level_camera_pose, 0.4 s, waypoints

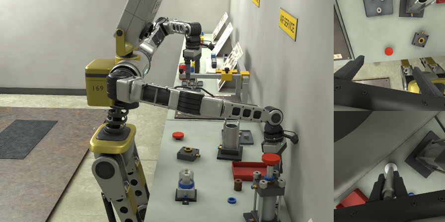R 394 726 1357, 17 98 -10, -52 0 -85, 20. L 119 525 1948, 0 100 0, -40 0 -92, 110. Base. Camera 865, 0 34 94, 100 0 0
R598681589517598490448500415020 L530631737500600500460500408110 B500500500

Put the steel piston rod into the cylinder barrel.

R595665604517598490449500414000
